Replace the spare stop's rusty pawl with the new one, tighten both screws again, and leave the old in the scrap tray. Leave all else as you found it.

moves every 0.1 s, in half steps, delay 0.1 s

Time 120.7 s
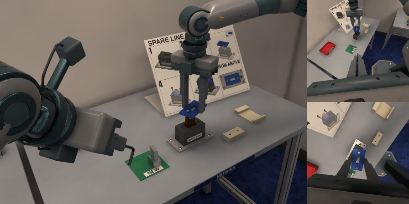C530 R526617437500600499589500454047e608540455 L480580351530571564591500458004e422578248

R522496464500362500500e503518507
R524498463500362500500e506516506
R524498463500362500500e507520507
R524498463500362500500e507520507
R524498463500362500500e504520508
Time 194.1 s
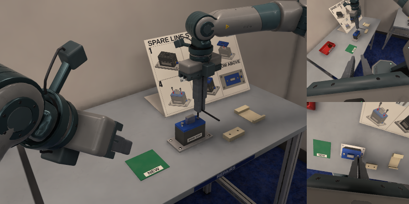C530 R530622445501600499569500572004e613557460 L480581351530571564591500458024e422579247

R504500505500348500500
R501498506500348500500e498514503
R499498504500348500500
R498498503500348500500
R498498503500348500500e493510503
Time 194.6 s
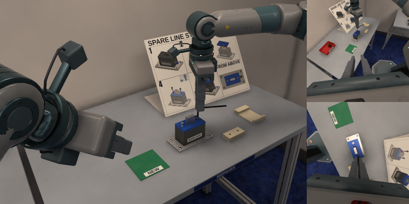C530 R530622445501600500471500596004e613560461 L480581351530571564591500458024e422579247

R496498502500348500500
R495498504500348500500
R494498501500348500500e489510502
R493498500500348500500
R494498498500348500500
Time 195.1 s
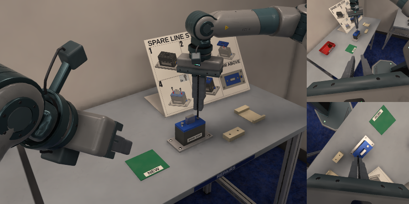C530 R529622445500600501402500521004e613562462 L480581351530571564591500458024e422579247

R495498497500348500500e489510502
R496498495500348500500
R497498493500346500500
R498500492502352501500e492510502
R498502492502364501500
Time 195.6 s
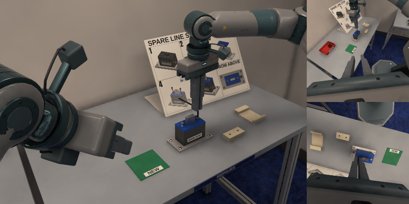C530 R529622445499600500434500425004e611564462 L480581351530571564591500458024e422579247

R500508493502396501500
R501514496500436500500
R502516497
hold
hold
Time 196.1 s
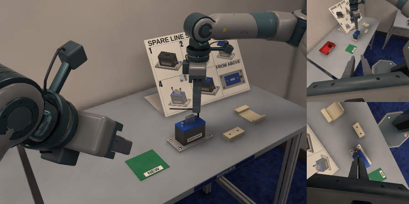C530 R529623444499600500485500401004e611566462 L480581350530571564591500458024e422579247

hold
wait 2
R503510499
R503508502
R502506504
R499506504
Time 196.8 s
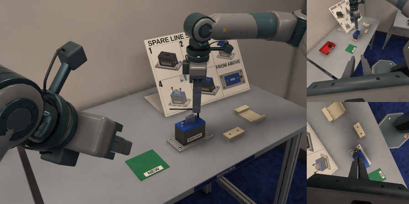C530 R529623445499600500486500401004e611566462 L480581350530571564591500458024e422579247

R499506502
R498506499
R501500496
R502500494
R502502497
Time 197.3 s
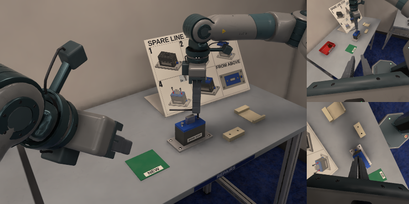C530 R529624445499600500486500401004e611566462 L480581351530571564591500458024e422579248

R501504498
hold
hold
hold
R502506501500544500500
R502506504500588500500e503494499
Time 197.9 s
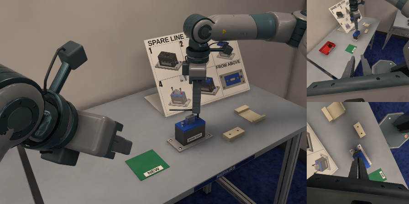C530 R529624445499600500482500402004e611566462 L480581350530571564591500458024e422579247

R504506505500624500500
R506506506500638500500
R507506504500642500500
R509506504500642500500e504490498
R509506501500642500500
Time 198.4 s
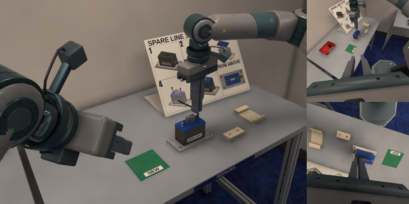C530 R529624445500600501408500462004e612565462 L480581350530571564591500458024e422579247

R510506499500642500500
R510506499500644500500
R509506497500642500500e506494499
R509506497500634500500e506492499
R508506496500618500500e506492499
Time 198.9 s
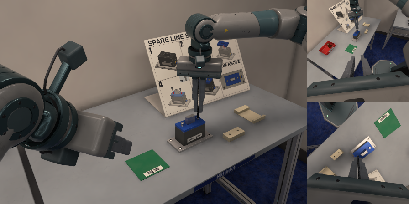C530 R529624445501600502411500545004e613562462 L480581350530571564591500458024e422579247

R507506497499584502500
hold
hold
hold
R504506498498508499500
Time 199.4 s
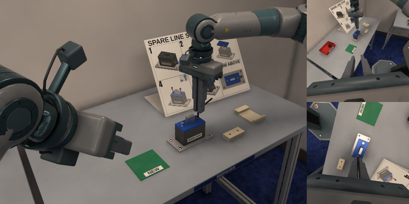C530 R529624445501600501431500572006e614562461 L480581350530571564591500458024e422579247

hold
hold
hold
R503506499500486500500
R503506499500468500500
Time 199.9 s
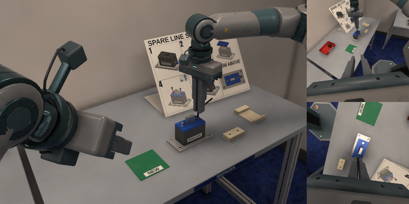C530 R529624445501600501431500572006e613562461 L480581351530571564591500458024e422579248

R502506501500452500500
R502504501500450500500
R502496501500462500500
R502486501
R504464501
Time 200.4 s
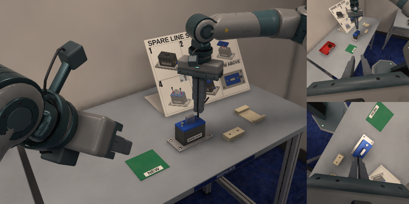C530 R529624445501600501413500549004e613563462 L480581351530571564591500458024e422579247

R501444498500494500500
R486440488500470500500e476470496
R467452478500440500500e455472496
R444470465500404500500e432480498
R431488459500382500500e419492499
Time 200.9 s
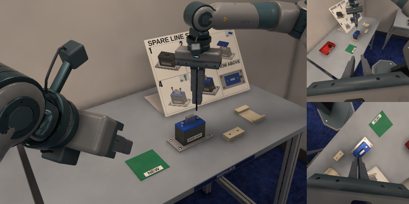C530 R526614443500600501403500524004e608558461 L480581351530571564591500458024e422579248

R431504459500382500500
R443514467502400501500
R464512478502436501500
hold
R496500495500488500500
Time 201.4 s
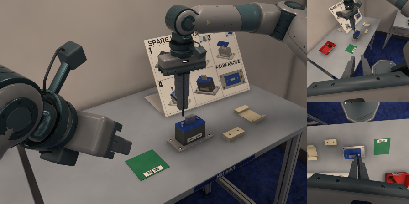C530 R516616437500600502407501464004e596559461 L480581351530571564591500458024e422578247

hold
hold
hold
R501512498
R502524497500502500500
R502530497
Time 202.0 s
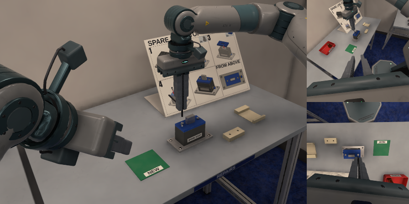C530 R515617437500600501408501462004e596560461 L480581351530571564591500458024e422578247

R501524498
hold
hold
hold
R503500499
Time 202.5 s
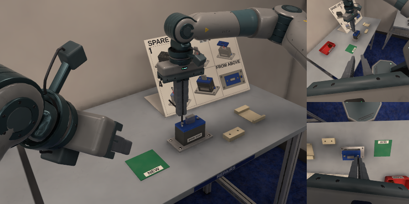C530 R515621437500600501407501463004e596561461 L480581351530571564591500458024e422578247

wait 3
R501500498
R501502498
R501506498
R501508498
R501510498
R501508498
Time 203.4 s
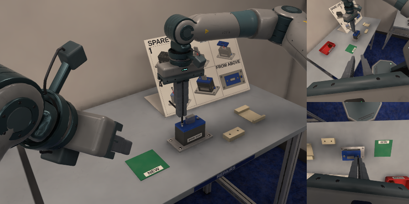C530 R515622437500600501407501463004e596562462 L480581351530571564591500458024e422578247

R501506498
hold
hold
R504504501501546503500e506494499
R506504502502594501500
R507504500502634501500
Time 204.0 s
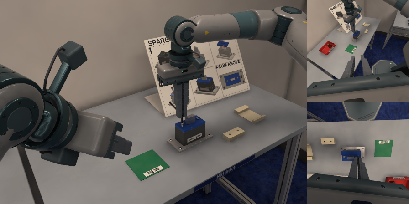C530 R515623437500600501404500472004e597561462 L480581350530571564591500458024e422579247

R508504498500648500500e504486498
R509504497500652500500
R508504496500654500500
R507504493500654500500
R507504493500654500500e502484497
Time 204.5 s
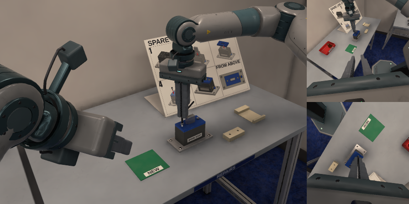C530 R516623437501600501426500567004e598559461 L480581350530571564591500458024e422579247

R506504492500652500500
R503504492500652500500
R501504491500652500500
R501504491500654500500e496482495
R498504492500654500500e496480495
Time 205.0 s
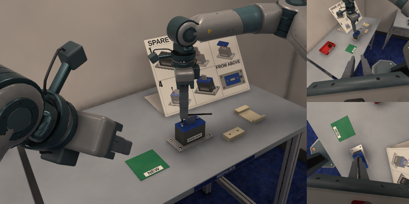C530 R516623437501600499522500597004e598555460 L480581350530571564591500458024e422579247

R497504493500654500500
R494504494500654500500
R494504494500654500500e492482494
R493504496500654500500e490480493
R494504498500652500500e493478493
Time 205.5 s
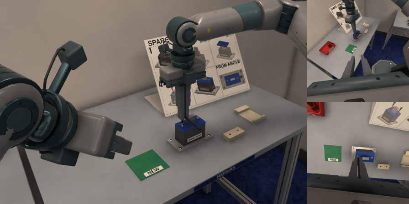C530 R516623436500600499596500527004e597551459 L480581350530571564591500458024e422579247

R494504498500652500500
R494502501500642500500
R497492501500590500500
R501484498499522502500
R504480498499446502500e500500500
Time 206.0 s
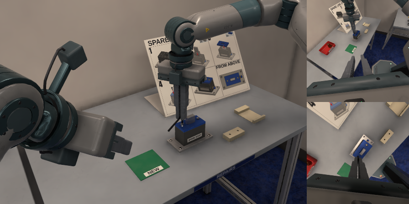C530 R516623436500600499581500442004e597548458 L480581351530571564591500458024e422579248

R507484497499394502500e501508503
R509492497500364500500e501516506
R508498498500352500500e498520506
R507498500500348500500
R509498501500348500500
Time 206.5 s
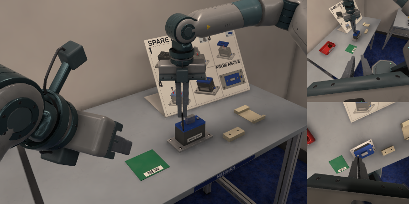C530 R516620436500600498599500514004e598550459 L480581351530571564591500458024e422579247

R508498503500348500500
R507500504500348500500e498522506
R506500506500348500500e497520505
R503498507500348500500e501518506
R503498507500348500500
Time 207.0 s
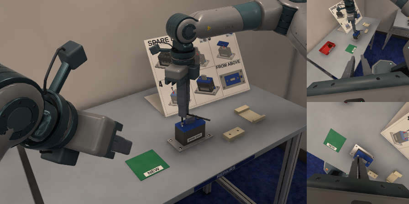C530 R516621437502600499536500593004e598555460 L480581351530571564591500458024e422579247

R501498506499348502500
R499498504500348500500e495520504
R498500506500348500500
R497498505500346500500
R495498504500346500500e489516502
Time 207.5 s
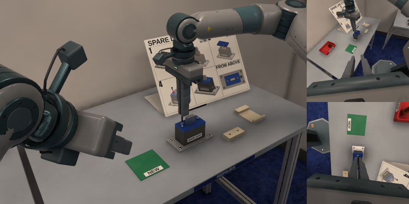C530 R516621437501600501436500577004e598559461 L480581351530571564591500458024e422579248

R494498501500348500500
R494498498500348500500
R495500497500348500500e489516502
R495498497500348500500
R495498497500348500500
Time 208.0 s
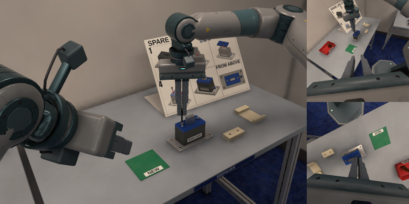C530 R515621437500600501402500481004e597562462 L480581351530571564591500458024e422578247

R496498495500348500500e490510501
R496498495500348500500
R497500493502358501500
R498504492502374501500
R502512494502412501500
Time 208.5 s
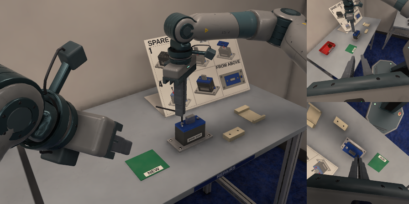C530 R515621437499600500467500406004e595565462 L480581351530571564591500458024e422579247

R502516497500450500500
R501514498
hold
hold
hold
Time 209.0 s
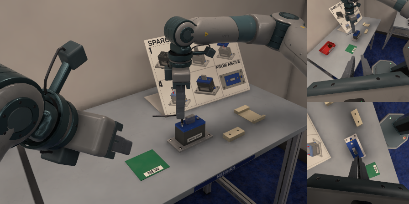C530 R515623436499600500497500400004e595567462 L480581350530571564591500458024e422579248

R501502503500548500500e498494499
R502504504502596501500e506486499
R503504507502636501500e508464496
R504504505502650501500
R506504506500654500500e508468496
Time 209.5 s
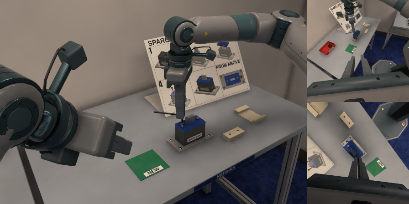C530 R515623437499600501450501413004e596562462 L480581350530571564591500458024e422579247

R507504504500656500500e505478496
R508504503500656500500e507482497
R509504501502656501500e507486497
R507504500502656501500e504488498
R508504498502656501500
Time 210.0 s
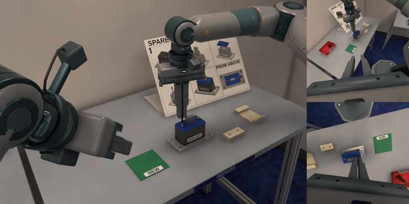C530 R516623437501600501400501502004e597558461 L480581350530571564591500458024e422579247

R507504497500654500500
R506504494500650500500
R506504494500646500500
R504504493502648501500
R503504492502652501500
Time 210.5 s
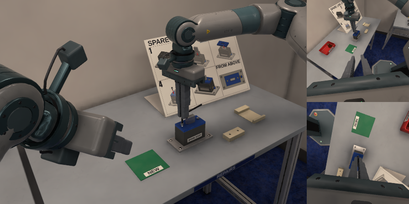C530 R516623437502600500451501587004e598556461 L480581351530571564591500458024e422579248

R501504491502654501500e499486497
R500504493500656500500e498484496
R498504492500656500500
R496504492500656500500
R494504494502656501500e494480494
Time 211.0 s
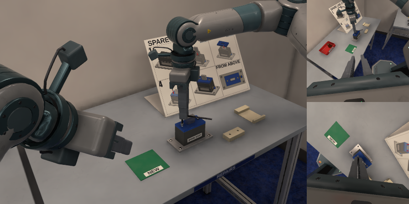C530 R516623436502600499561500579004e598553460 L480581350530571564591500458024e422579247

R494504494502656501500e494478494
R493504496502656501500e494480494
R494502498500656500500e494480494
R493502500499656502500
R493502503499654502500e493468488
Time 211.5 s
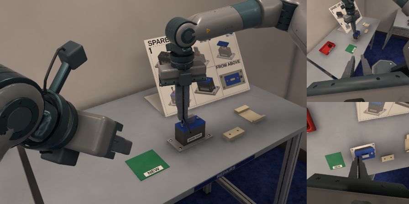C530 R516623436500600499600500495004e597549458 L480581350530571564591500458024e422579247

R494496501502614501500
R497484501502552501500
R501480498502474501500
R504482498499412502500
R509490497500374500500e503516507
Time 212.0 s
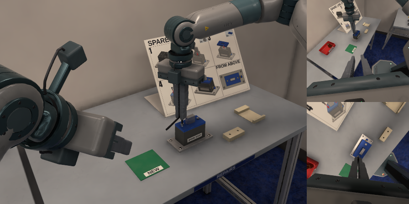C530 R515621436499600499587500451004e597545457 L480581351530571564591500458024e422579247

R511496498500356500500e500522507
R510496499500350500500e498520506
R509498501500348500500e500524507
R508498503500348500500e500524507
R507498504500348500500e500524507
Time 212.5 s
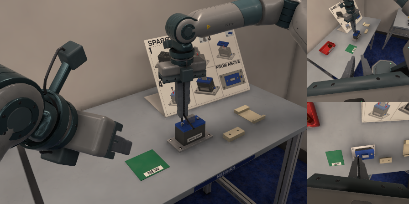C530 R516621436501600499588500547004e598549459 L480581351530571564591500458024e422579247

R507500504500348500500e500524507
R504500505500348500500e500524507
R504500505500348500500
R501498506500348500500
R500498507500348500500e497520505
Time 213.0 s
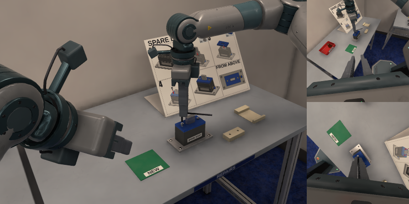C530 R516621437501600500502500600004e598554460 L480581351530571564591500458024e422579247

R498498506500348500500
R497498505500348500500
R496500502500348500500e491518503
R496500502500348500500
R494498501500348500500
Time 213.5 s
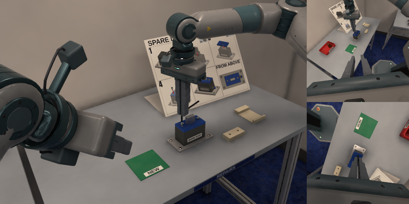C530 R516621437501600501414500551004e598558461 L480581351530571564591500458024e422579247

R494498498500346500500e489516502
R495498497500346500500
R495498497500348500500
R496498495500348500500e489516502
R496498495500348500500
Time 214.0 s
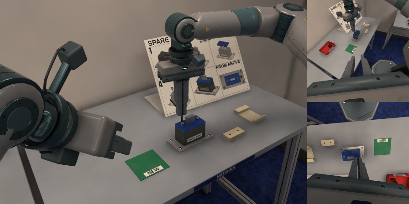C530 R515621437500600501414500449004e596561461 L480581351530571564591500458024e422579247

R497500493502354501500
R498504492502366501500e492514502
R500508493502394501500
R501514496500434500500
R502516497
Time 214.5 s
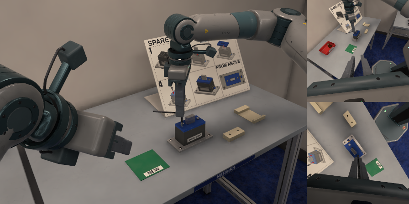C530 R515622437499600500489500401004e595564462 L480581351530571564591500458024e422579247

hold
hold
hold
R502502501500548500500
R502502504500596500500e501490498
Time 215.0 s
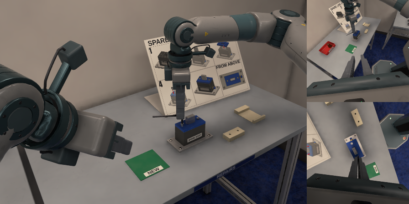C530 R515623436499600500496500400004e595565462 L480581350530571564591500458024e422579247

R502502504502636501500
R504502505502650501500
R505502503502654501500
R505502503499656502500e504488498
R506502502499656502500
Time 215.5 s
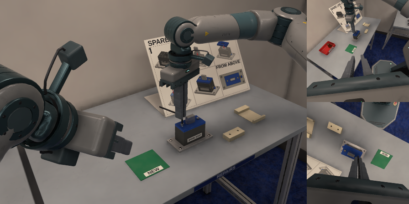C530 R515623437500600502419501442004e596562462 L480581350530571564591500458024e422579247

R507502500499656502500
R508502498500656500500e504486498
R509502497500656500500
R508502496500656500500
R506502494502656501500e502484497
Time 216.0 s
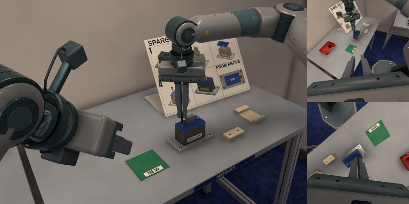C530 R516623437501600501410501543004e597559461 L480581351530571564591500458024e422579248

R504502493502656501500e502482497
R503502492502656501500e502482497
R503502492499656502500e501484496
R501502491499656502500e501482496
R498502492499656502500
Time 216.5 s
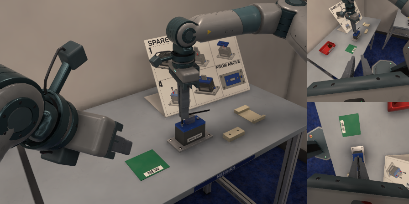C530 R516623437502600500495500600004e598555460 L480581350530571564591500458024e422579248

R498502492500656500500
R496502492500656500500
R494502494502656501500e492482494
R493502496502656501500e490480493
R492502497502656501500e493478493
